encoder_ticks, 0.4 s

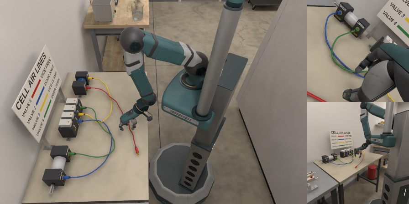R joints -47 53 144 -58 7, 292 276 105, 0 12 -99, 75 65 8, 27, tips 15 18 125, 15 76 125, 6 44 74. Torso joints 853. Base. Camera -170 784 1107, 33 -57 -75, -86 -52 1
1515,2647,3685,1383,2132,27,15,18,125,15,76,125,6,44,74,853,0,0,2048

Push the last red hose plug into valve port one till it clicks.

1490,2666,3689,1359,2205,27,15,18,125,15,76,125,6,44,74,853,0,0,2048
